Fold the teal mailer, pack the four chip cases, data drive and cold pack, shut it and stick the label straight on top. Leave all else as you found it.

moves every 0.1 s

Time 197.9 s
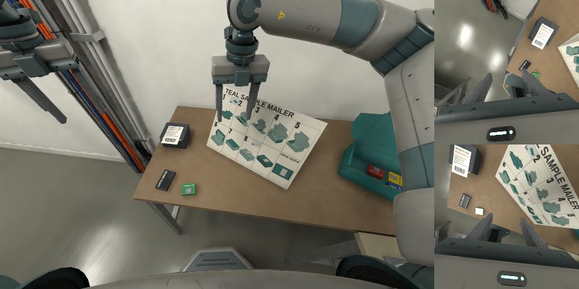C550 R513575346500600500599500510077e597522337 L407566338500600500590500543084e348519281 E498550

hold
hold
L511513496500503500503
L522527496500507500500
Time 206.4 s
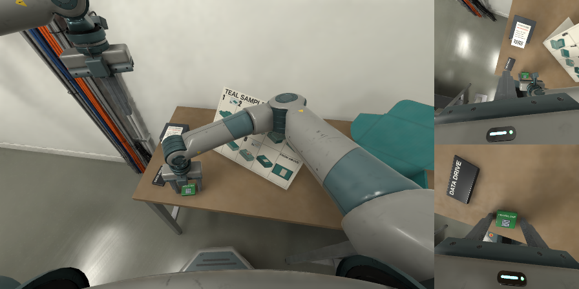C550 R471650320500600499599500510079e551568343 L432571348500600499596500528000e363516302 E498550

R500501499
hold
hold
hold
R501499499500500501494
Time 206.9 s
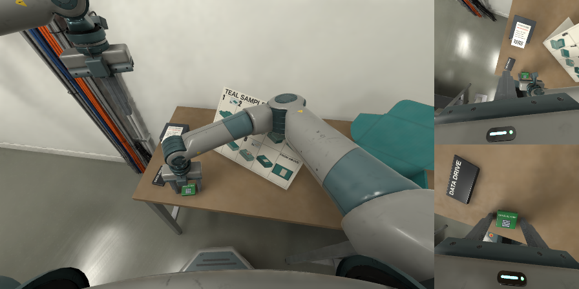C550 R471651320500600499599500510079e551568343 L432571348500600499596500528000e363515302 E498550

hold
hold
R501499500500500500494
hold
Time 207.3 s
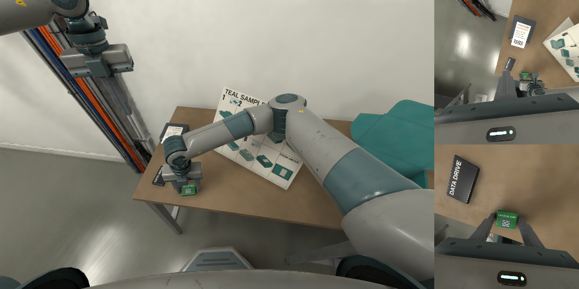C550 R471650320499600499599501510067e552568343 L432571348500600499596500528000e363515302 E498550

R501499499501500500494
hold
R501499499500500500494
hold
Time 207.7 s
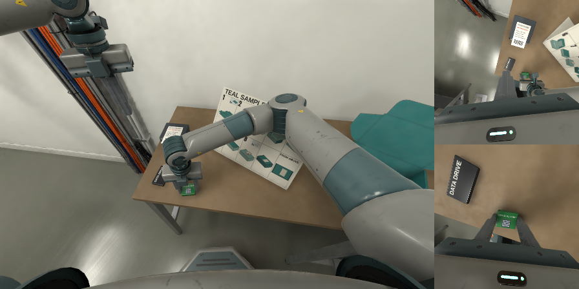C550 R471650320500600500599500510056e552568343 L432571348500600499596500528000e363516302 E498550

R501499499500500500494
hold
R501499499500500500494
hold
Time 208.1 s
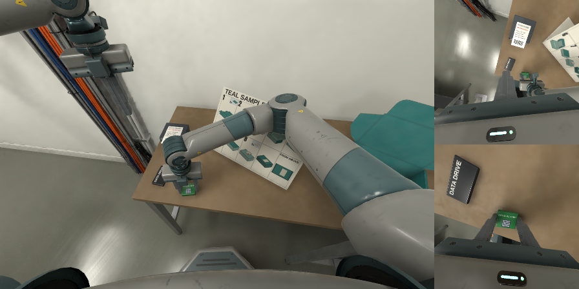C550 R471650320500600500599500510055e552568343 L432571348500600499596500528000e363516301 E498550

hold
hold
hold
R501492499 L502505498500500500537
R501484499 L502513498500501500540
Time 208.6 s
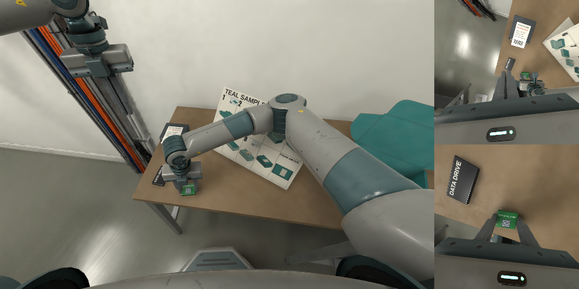C550 R471650320500600499599500510055e552568343 L433571348500600500596500528019e363516302 E498550

R501474500 L502522498500502500535
R503466501 L502528497501504500534
R507458503500499500500 L503534495500506500500
R511453504500498500500 L504537494500507500506
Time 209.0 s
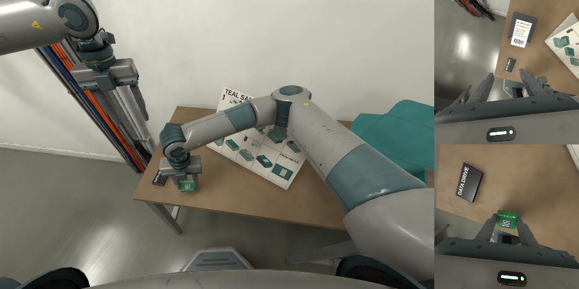C550 R472640321500600500599500510055e553561344 L433580347500600500597500525074e362520302 E498550

R515451507500497500500 L506540493500508500500e498519504
R518451509500497500500 L507540492501509500500
R522453512500497500500 L507540491501510500500
R526454513500496499500 L507540489500510500500
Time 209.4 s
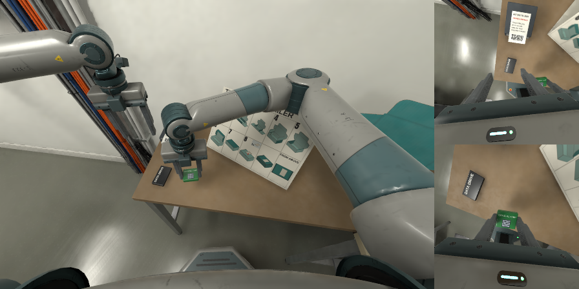C550 R477623324499600500599501514055e559550346 L435594345500600500599500515080e361527303 E498550

R528457516500496499500 L507540489500510500500
R529458518500496499500 L508540489500510500500
R531460520500497500500 L508540489500510500500e501520505
R533460521500497500500 L508541489500510500500
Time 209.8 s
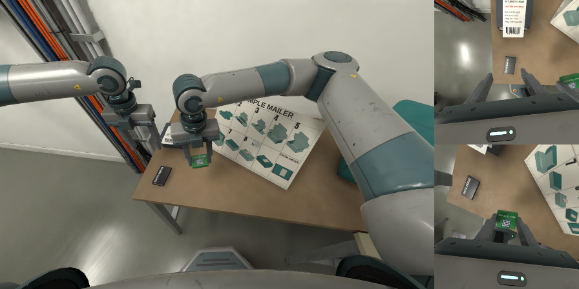C550 R486609330500600500598500518055e570541345 L437609342499600500600501503080e361534305 E498550

R535462520500496500500 L507541490500509500500
R535461520500496500500 L506540491500509500500
R533462521500496500500 L506540492501509500500
R532461523500496499500 L505540492501508500500e504521505
